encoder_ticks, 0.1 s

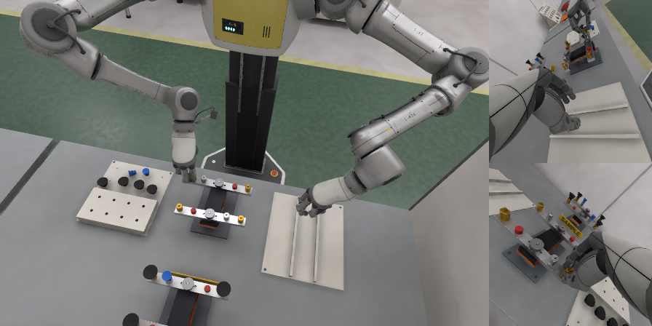R joints 79 45 -124 130 8 -69 124, 494 -88 108, 3 0 -100, 98 20 2, 9, tips 16 37 134, 25 61 135, 6 63 135, -11 47 60. L joints 36 74 -54 117 88 -43 -27, 540 295 134, 0 0 -100, -37 93 0, 40, tips 14 -23 134, 26 -79 135, 7 -79 135, -11 -43 71. Torso joints 883. Base. Camera 968 138 860, -59 -8 -80, -20 98 5
2951,2559,642,3522,2138,1260,3459,9,16,37,134,25,61,135,6,63,135,-11,47,60,2458,2889,1432,3377,3044,1557,1745,40,14,-23,134,26,-79,135,7,-79,135,-11,-43,71,883,0,0,2048

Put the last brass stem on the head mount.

2948,2552,634,3513,2127,1260,3460,0,12,51,129,24,53,133,6,56,132,-11,46,60,2457,2888,1432,3377,3043,1557,1745,40,14,-23,134,26,-79,135,7,-79,135,-11,-43,71,883,0,0,2048
